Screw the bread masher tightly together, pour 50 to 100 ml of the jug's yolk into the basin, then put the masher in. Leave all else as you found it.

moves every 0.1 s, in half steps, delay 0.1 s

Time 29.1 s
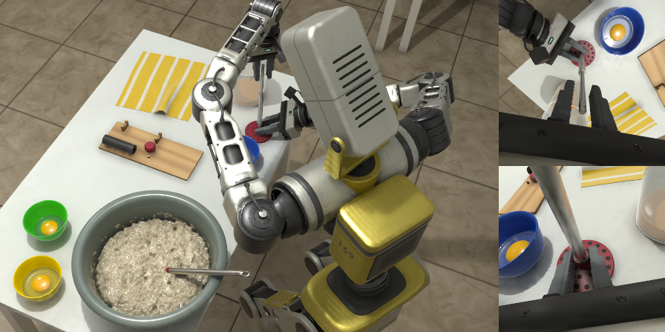C553 R515846542414550508509500600021e630793532 L517794542500600500404500471023e487748477

L500500500500406500500e498494496
L500500500500442500500
L500500500500480500500
L500500500
L500500500500500500478
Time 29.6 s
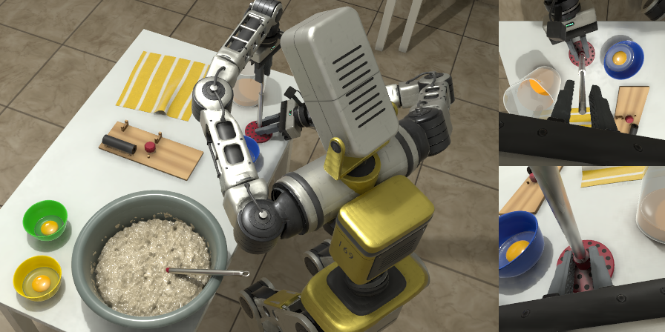C553 R515846542414550508509500600021e630793532 L517794542500600500441500419023e487747477

hold
hold
hold
L500500500500508500500
L500500500500544500500
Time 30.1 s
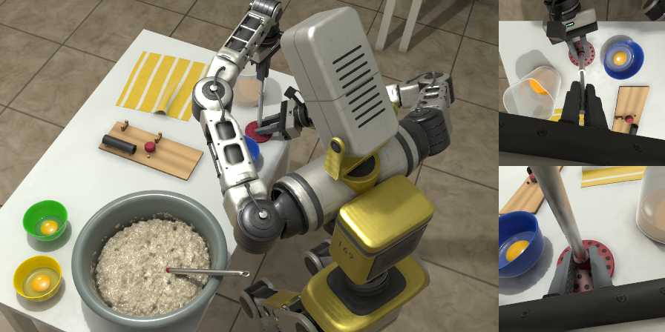C553 R515846542414550508509500600021e630793532 L517794542500600500441500420007e487747477

L500500500500580500500
L500500500500596500500
L500500500500600500500e498500499
L500500500500602500500
L500500500501600498500
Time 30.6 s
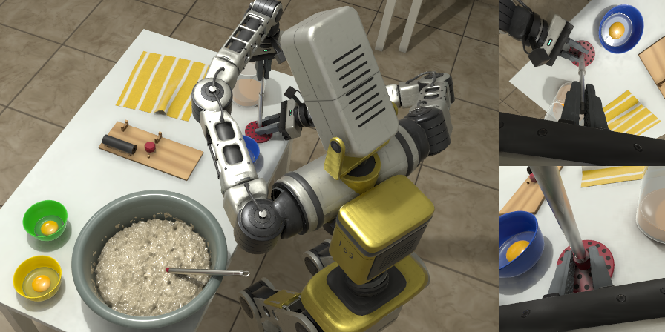C553 R515846542414550508509500600021e630793532 L517794542500600500401500485007e487748477

L500500500500600500500
L500500500500600500500e502500501
L500500500500600500500
L500500500501602498500
L500500500500602500500e500500500
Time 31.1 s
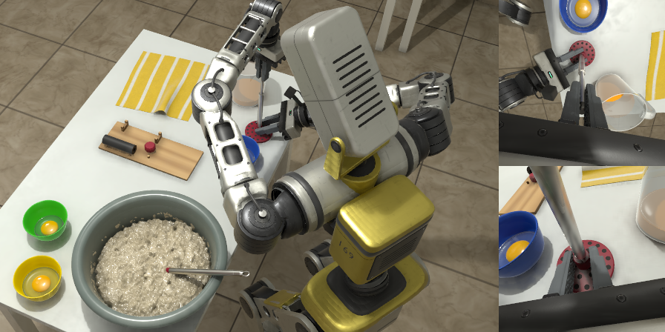C553 R515846542414550508509500600021e630793532 L517794542500600500430500572007e487749477

L502500501500600500500
L500500500500600500500
L500500500501600498500
L500500500501600498500e497500500
L500500500500600500500
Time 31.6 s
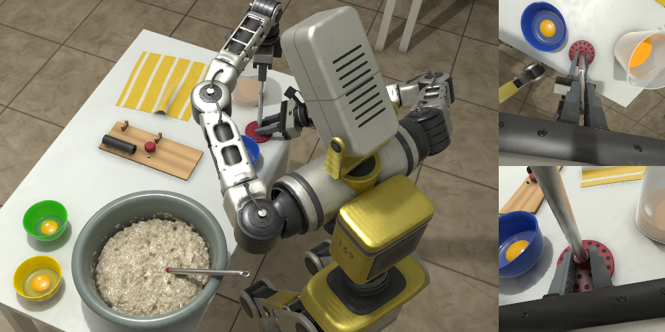C553 R515846542414550508509500600021e630793532 L517794542500600500518500598007e487750477

L500500500500602500500
L500500500500602500500e500498500
L500500500500600500500
L500500500500600500500
L500500500500600500500
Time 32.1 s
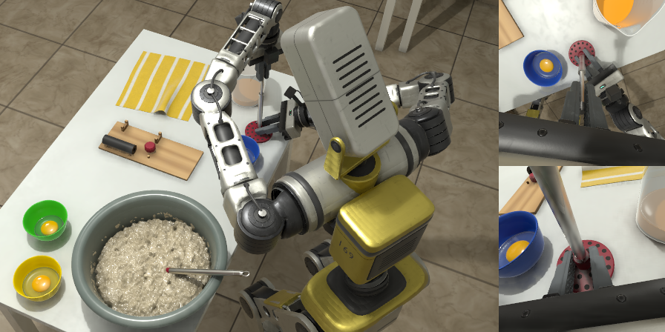C553 R515846542414550508509500600021e630793532 L517794542500600500591500542007e487750477

L500500500500594500500
L500500500500558500500
L500500500500520500500
hold
hold
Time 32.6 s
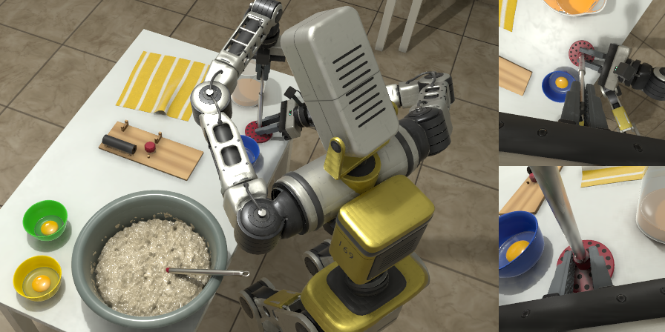C553 R515846542414550508509500600021e630793532 L517794542500600500599500489007e487751477

L500500500500500500515
hold
hold
hold
L500500500500492500500e502492501
L500500500500454500500e502492501
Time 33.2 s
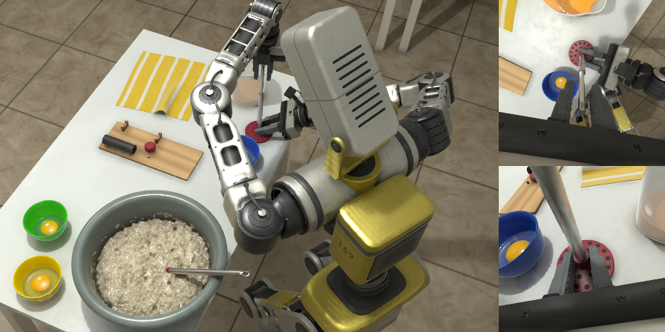C553 R515846542414550508509500600021e630793532 L517794542500600500599500489022e487751477

L500500500500412500500
L500500500500394500500
L500500500500390500500e502496501
L500500500500390500500
L500500500500390500500
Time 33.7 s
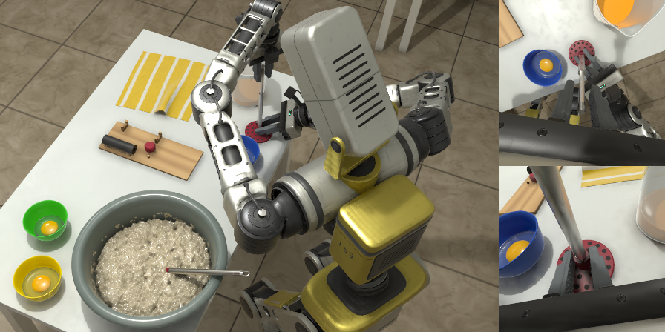C553 R515846542414550508509500600021e630793532 L517794542500600500580500560022e487750477

L500500500500390500500
L500500500500390500500e502496501
L500500500500390500500
L500500500500390500500
L500500500498390499500e500494497
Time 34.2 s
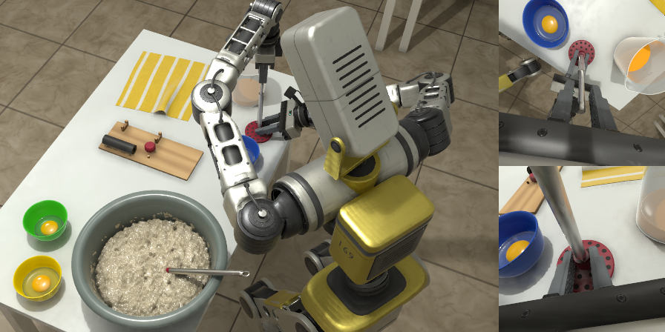C553 R515846542414550508509500600021e630793532 L517794542500600500499500600022e487750477

L500500500498390499500
L500498500500388500500
L500500500500390500500
L500500500500390500500e500494500
L500500500500390500500
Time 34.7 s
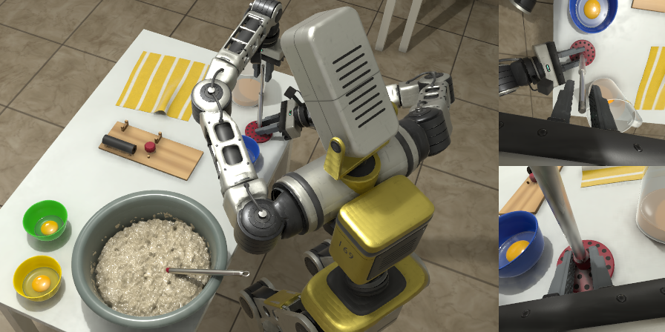C553 R515846542414550508509500600021e630793532 L517794542500600500413500549022e487749477

L500500500500390500500
L498502499498390499500e500494500
L500500500498390499500
L500498500500396500500
L500500500500436500500
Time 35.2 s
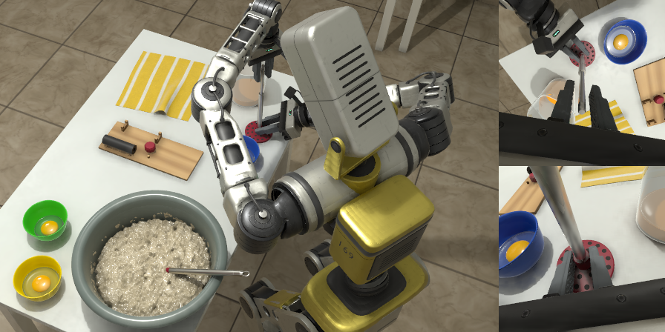C553 R515846542414550508509500600021e630793532 L517794542500600500414500450022e487747477

L500500500500478500500
L500500500
L500500500500500500478
hold
hold
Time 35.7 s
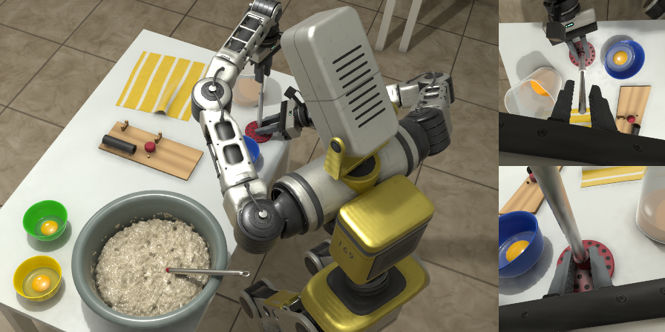C553 R515846542414550508509500600021e630793532 L517794542500600500440500420021e487748477

hold
L500500500500508500500
L500500500500548500500
L500500500500588500500
L500500500500606500500e500498497
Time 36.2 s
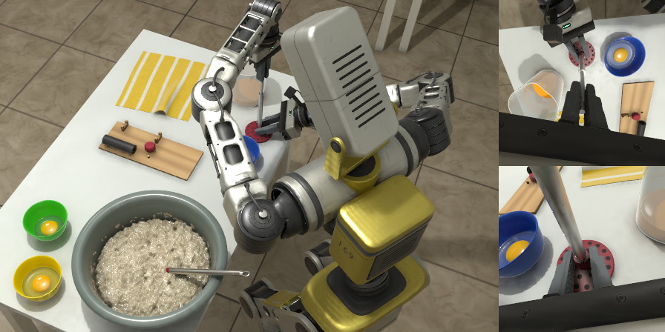C553 R515846542414550508509500600021e630793532 L517794542500600500428500431007e487748477

L500500500500610500500
L500500500500610500500
L500500500501610498500
L500500500501610498500e499500502
L502500501501610498500
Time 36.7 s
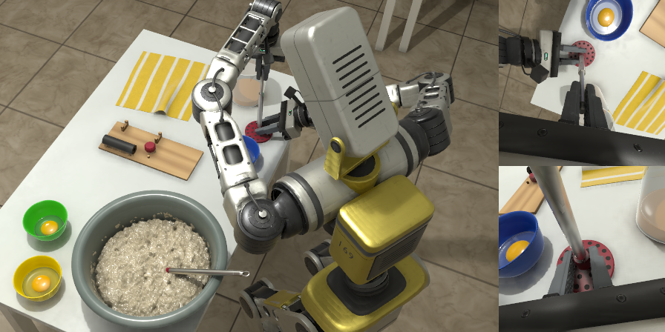C553 R515846542414550508509500600021e630793532 L517794542500600500403500525007e487749477

R500500500500500500500 L502500501501610498500
L502500501501610498500
L500500500501610498500e497502500
L500500500501610498500
L500500500501610498500
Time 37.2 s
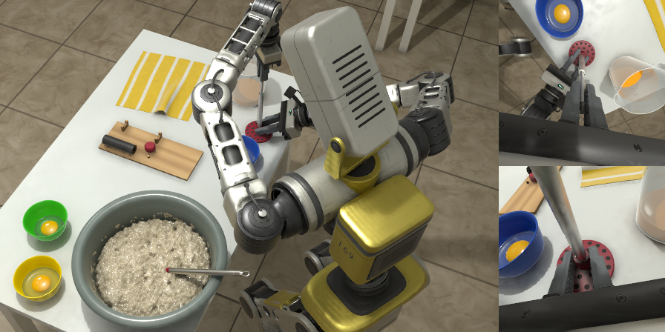C553 R515846542414550508509500600021e630793532 L517794542500600500473500596007e487749477

L500500500500610500500e502498501
L500500500500610500500
L500500500500610500500
L500500500500612500500
L500500500500612500500e500498500
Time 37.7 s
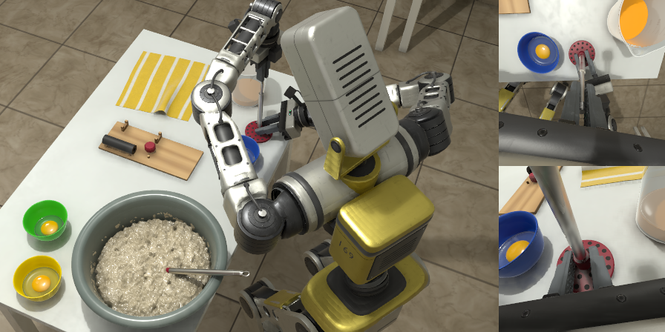C553 R515846542414550508509500600021e630793532 L517794542500600500569500572007e487750477

L500500500500610500500
L500500500500602500500
L500500500500564500500
hold
hold
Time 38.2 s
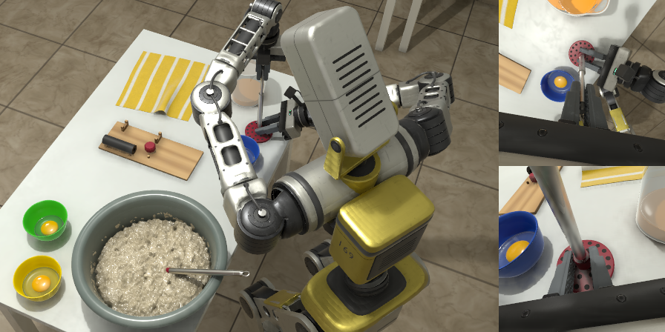C553 R515846542414550508509500600021e630793532 L517794542500600500600500493007e487751477

L500500500500500500500
hold
L500500500500500500515
hold
hold
hold
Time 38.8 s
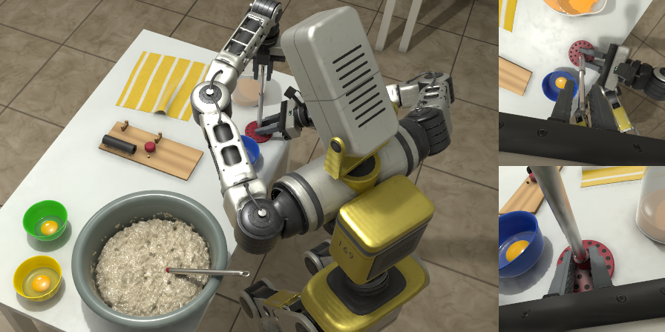C553 R515846542414550508509500600021e630793532 L517794542500600500599500489022e487751477

L500500500500492500500
L500500500500454500500
L500500500498414499500e500494497
L500500500498394499500
L500500500500390500500
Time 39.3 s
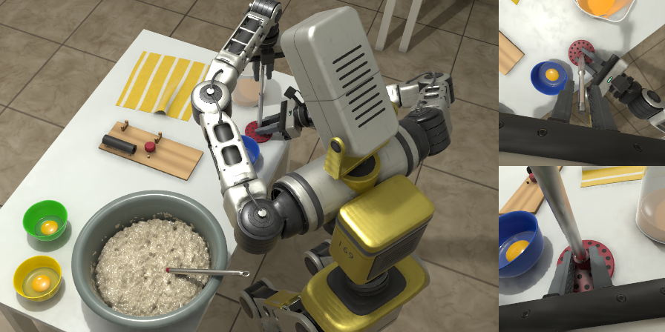C553 R515846542414550508509500600021e630793532 L517794542500600500595500532022e487750477

L501500498500390500500
L500500500499390502500e503494500
L500500500499390502500
L500500500500390500500
L500500500500388500500
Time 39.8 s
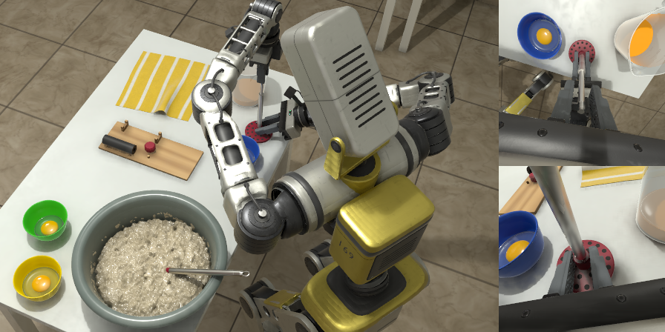C553 R515846542414550508509500600021e630793532 L517794542500600500520500598022e487749477

L500500500500388500500e500496500
L500500500500390500500
L498500499500390500500
L500500500498390499500e501492498
L500500500498390499500
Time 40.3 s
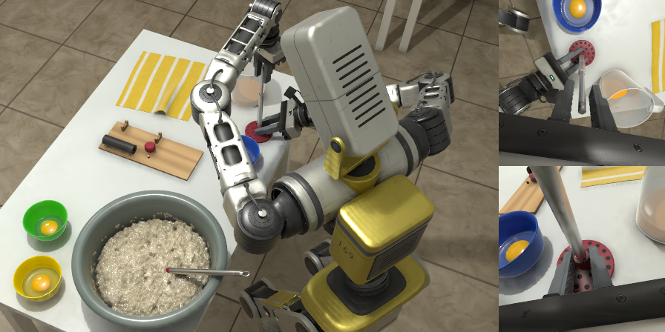C553 R515846542414550508509500600021e630793532 L517794542500600500425500566022e486750477

L500498500500390500500
L500500500499390502500
L500500500499390502500
L500500500500390500500e500494500
L500500500500390500500
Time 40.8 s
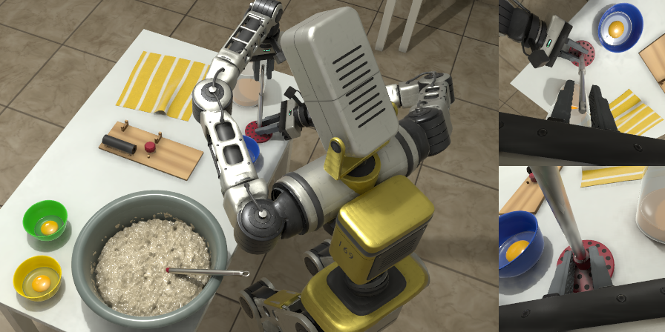C553 R515846542414550508509500600021e630793532 L517794542500600500405500468022e487749477

L500500500500398500500
L500500500500436500500
L500500500
hold
L500500500500500500478
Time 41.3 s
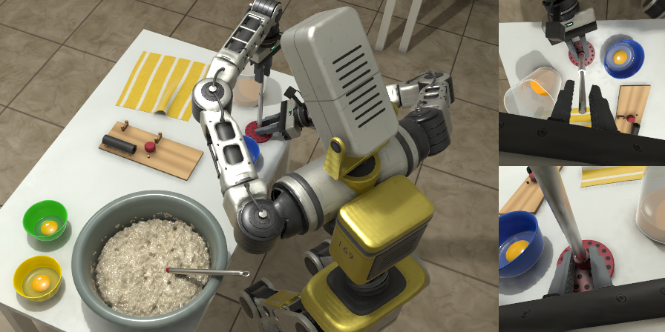C553 R515846542414550508509500600021e630793532 L517794542500600500439500420022e487748477

hold
hold
hold
L500500500500508500500
L500500500500546500500
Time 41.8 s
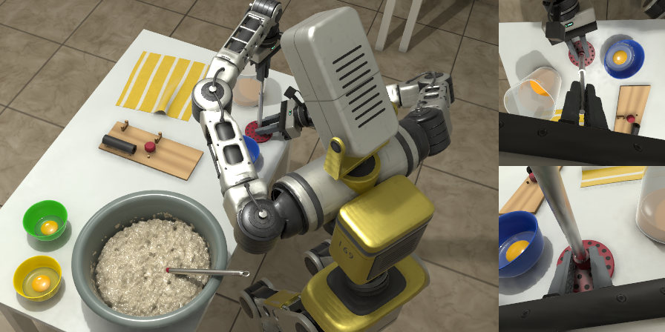C553 R515846542414550508509500600021e630793532 L517794542500600500439500421007e487748477

L500500500500588500500e500500500
L500500500500606500500
L500500500500610500500
L500500500500610500500e500500500
L500500500500610500500
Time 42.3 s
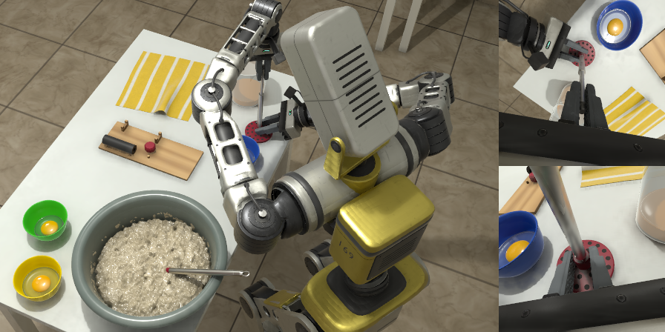C553 R515846542414550508509500600021e630793532 L517794542500600500400500494008e487749477

L500500500500610500500
L500500500500610500500
L500500500500610500500e502500501
L500500500500610500500
L500500500500610500500
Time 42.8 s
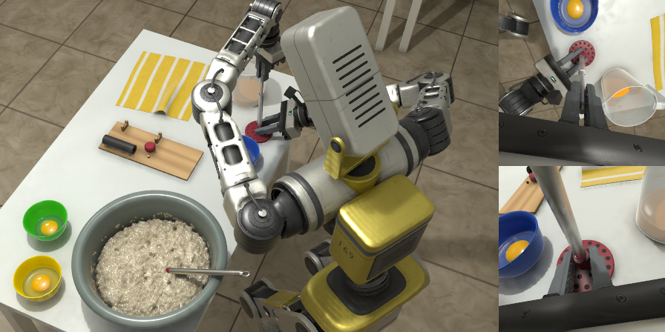C553 R515846542414550508509500600021e630793532 L517794542500600500436500577008e487749477

L500500500500610500500e500498500
L500500500500610500500
L500500500500612500500
L500500500500612500500
L500500500500610500500e500498500
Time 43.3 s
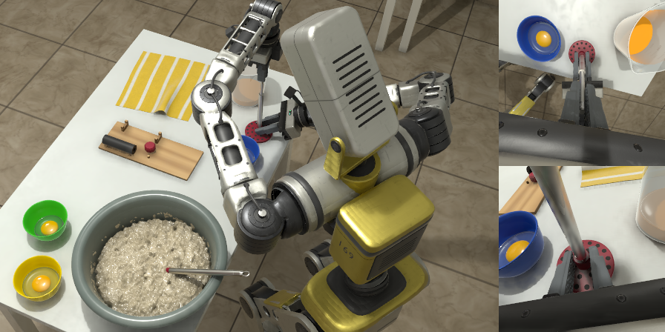C553 R515846542414550508509500600021e630793532 L517794542500600500544500590008e487750477

L500500500500610500500
L500500500500610500500
L500500500500610500500
L500500500500602500500e500498500
L500500500500564500500
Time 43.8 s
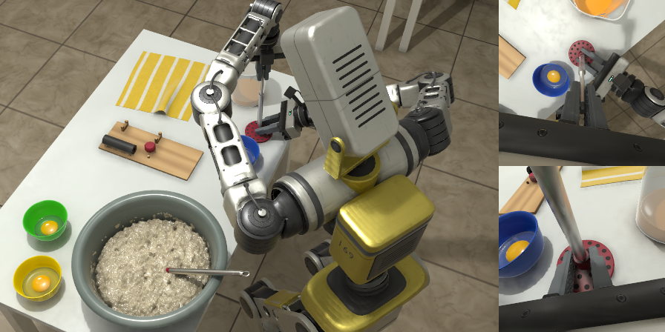C553 R515846542414550508509500600021e630793532 L517794542500600500600500508008e487751477

hold
L500500500500504500500
hold
hold
L500500500500500500515
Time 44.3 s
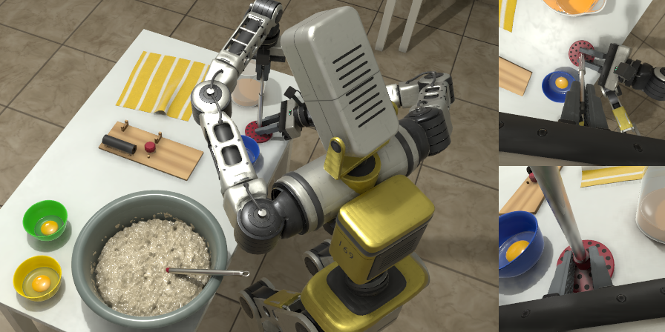C553 R515846542414550508509500600021e630793532 L517794542500600500599500489008e487750477

hold
hold
hold
L500500500500492500500
L500500500500452500500
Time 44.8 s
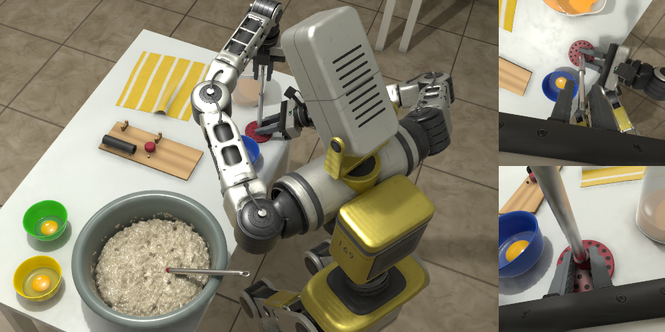C553 R515846542414550508509500600021e630793532 L517794542500600500599500489023e487750477

L500500500500412500500
L500500500500394500500e502498501
L500500500500390500500
L500500500500390500500
L500500500500390500500e502496501
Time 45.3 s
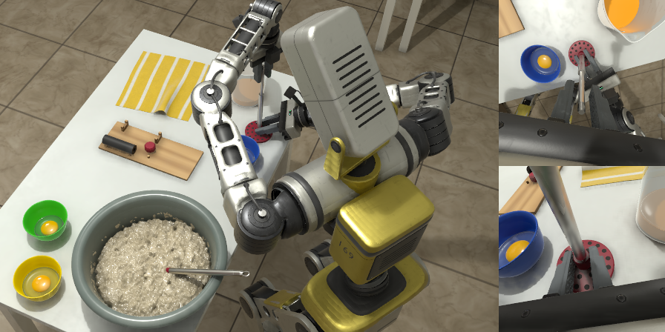C553 R515846542414550508509500600021e630793532 L517794542500600500573500568023e487750477

L500500500500390500500
L500500500500390500500
L500500500498390499500e500494497
L500500500498390499500
L500500500500390500500
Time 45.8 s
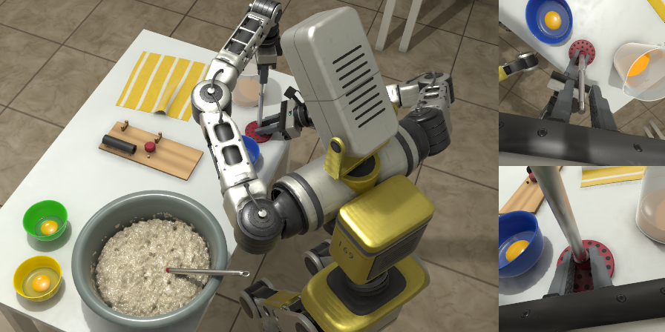C553 R515846542414550508509500600021e630793532 L517794542500600500478500598023e487750477

L500500500500390500500
L500500500499390502500e503494500
L500500500499390502500
L500498500500390500500
L500500500500390500500
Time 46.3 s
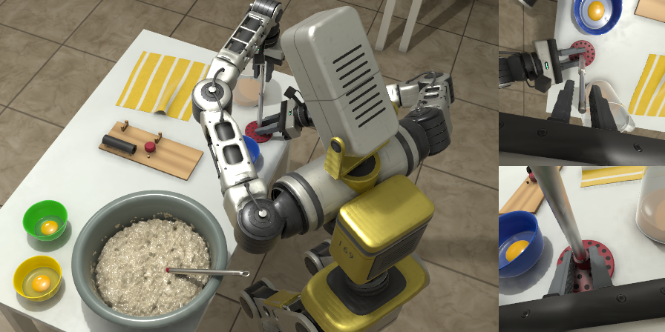C553 R515846542414550508509500600021e630793532 L517794542500600500405500530023e487749477

L500500500500390500500e498494496
L500500500500390500500
L498500499500388500500
L500500500500396500500
L500500500500436500500
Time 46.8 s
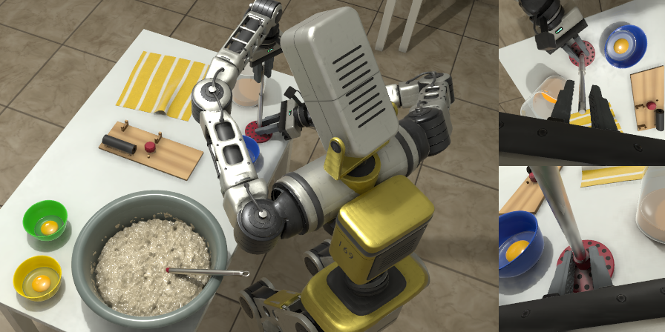C553 R515846542414550508509500600021e630793532 L517794542500600500419500441023e487748477

hold
hold
L500500500500500500478
Le502494501
hold
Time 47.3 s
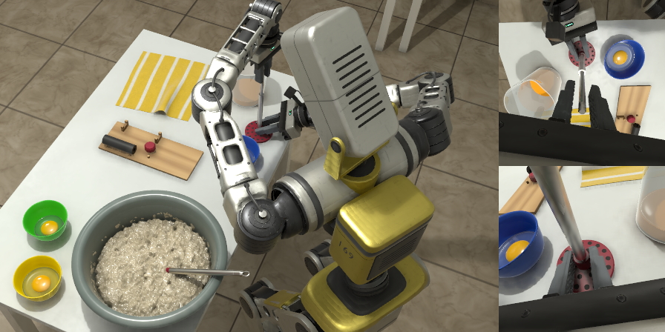C553 R515846542414550508509500600021e630793532 L517794542500600500440500420008e487748477

hold
L500500500500508500500
L500500500500546500500
L500500500500588500500
L500500500500606500500e502502501
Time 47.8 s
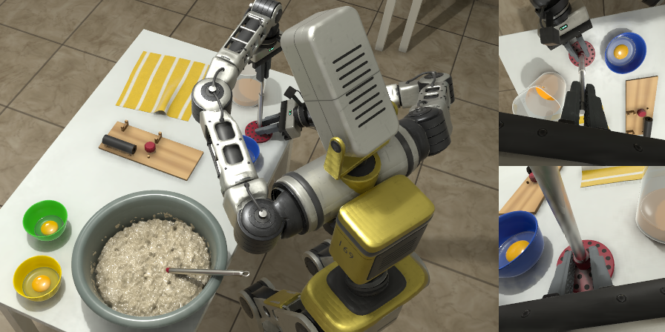C553 R515846542414550508509500600021e630793532 L517794542500600500422500437007e487748477

L500500500500610500500
L500500500500610500500
L500500500500610500500e500500500
L500500500501610498500
L500500500501610498500
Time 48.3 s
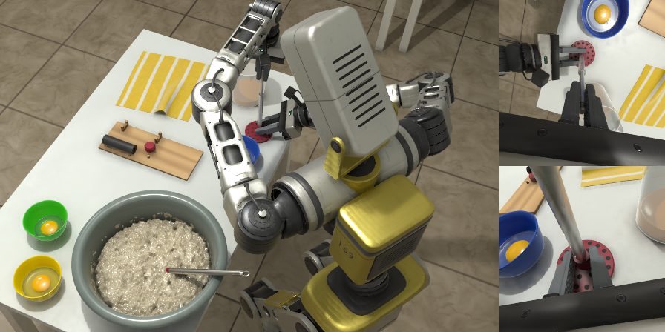C553 R515846542414550508509500600021e630793532 L517794542500600500406500535007e487749477

L500500500500610500500
L502500501500610500500e503496500
L500500500500610500500
L500500500501612498500
L500500500501612498500
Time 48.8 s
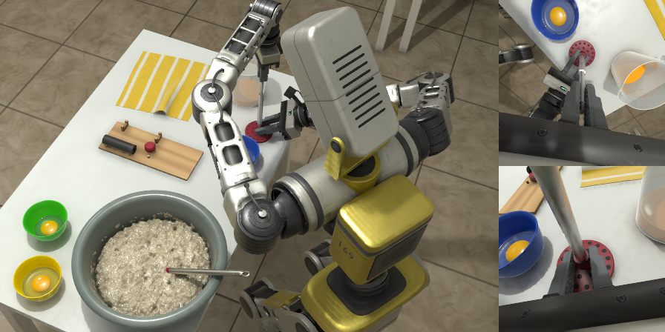C553 R515846542414550508509500600021e630793532 L517795542499600500483500599007e487749477

L500500500500610500500
L500500500500610500500e500498500
L500500500500610500500
L500500500500610500500
L500500500500610500500
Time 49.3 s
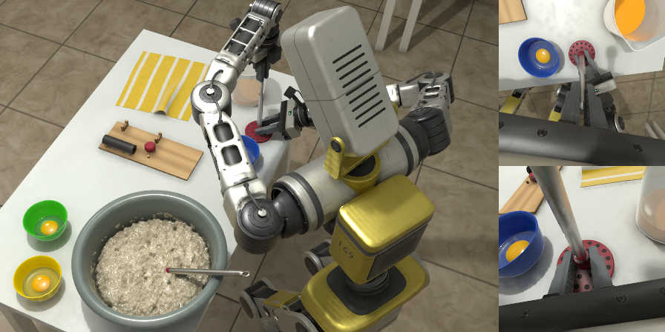C553 R515846542414550508509500600021e630793532 L517795542500600500577500564007e487750477

L500500500500610500500e500498500
L500500500500602500500
L500500500500564500500
hold
L500500500500504500500
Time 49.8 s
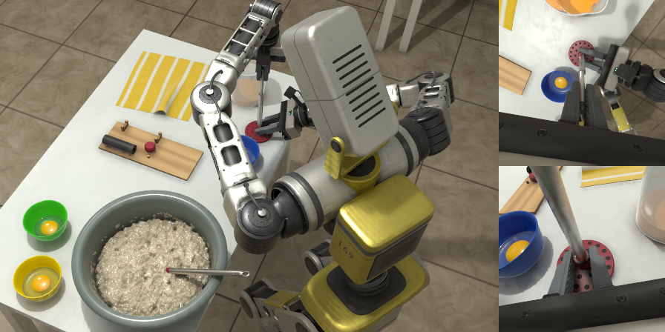C553 R515846542414550508509500600021e630793532 L517795542500600500599500489007e486751477

hold
hold
L500500500500500500515
hold
hold
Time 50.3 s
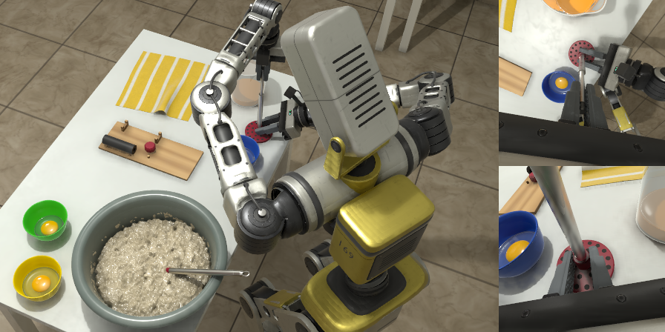C553 R515846542414550508509500600021e630793532 L517795542500600500599500489020e486751477

hold
L500500500500492500500
L500500500500454500500
L500500500498412499500e500496497
L500500500498392499500
